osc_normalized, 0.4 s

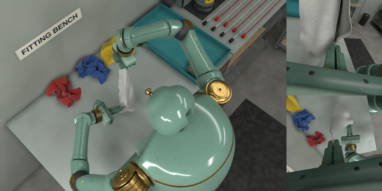R 459 -67 1252, 17 3 -98, -96 21 -16, 2. L 434 -7 965, -23 -91 -35, -97 24 0, 2. Base. Camera -127 427 2330, 34 -36 -87, -73 -69 1

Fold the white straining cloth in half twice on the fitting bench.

[-0.010, -0.025, -0.042, 0.020, 0.019, -0.379, 1.00, -0.001, 0.101, 0.038, 0.056, -0.026, 0.028, 0.99, 0.000, 0.000, 0.000]
